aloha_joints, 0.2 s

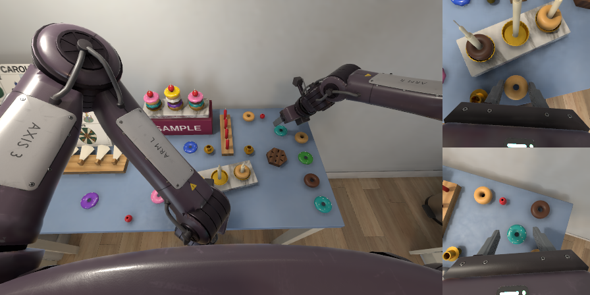R joints 95 50 -119 85 -42 -1 -75, 621 -271 65, 39 16 -91, 38 -93 0, 70. L joints 100 -4 -130 130 -61 -41 22, 289 17 29, 40 -13 -91, -30 -95 0, 51. Torso joints 748. Base. Head -2 56. Camera 127 -5 626, 55 -2 -83, -4 -100 0
[1.738, -0.074, -2.262, 2.275, -1.069, -0.708, 0.389, 0.47, 1.666, 0.869, -2.069, 1.487, -0.724, -0.013, -1.315, 0.64, 0.748, 0.000, 0.000, 0.000, -0.036, 0.979]

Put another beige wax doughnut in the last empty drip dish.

[1.799, -0.056, -2.216, 2.314, -1.092, -0.650, 0.418, 0.44, 1.668, 0.871, -2.068, 1.489, -0.727, -0.013, -1.315, 0.64, 0.746, 0.000, 0.000, 0.000, -0.037, 0.978]
